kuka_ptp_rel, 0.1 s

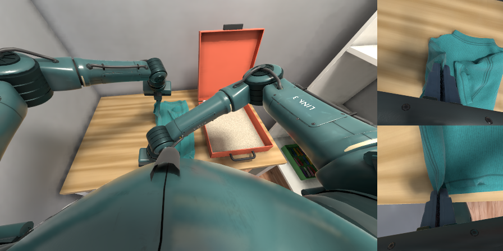R joints 81 4 -111 109 -112 58 111, 283 100 42, 0 28 -96, 0 -96 -28, 3. L joints 92 15 -109 77 70 -70 -111, 595 74 120, 40 13 -91, 2 -99 -13, 3. Torso joints 414. Base. Camera 103 -10 533, 60 -8 -80, -13 -99 0

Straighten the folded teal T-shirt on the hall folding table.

R: PTP_REL {A1 -0.34, A2 0.89, A3 -0.05, A4 0.57, A5 -0.83, A6 -0.86, A7 -0.02}
R: GRIP(0.0)
L: PTP_REL {A1 -0.42, A2 -1.38, A3 -0.28, A4 -0.85, A5 -0.54, A6 0.08, A7 -0.68}
L: GRIP(0.5)
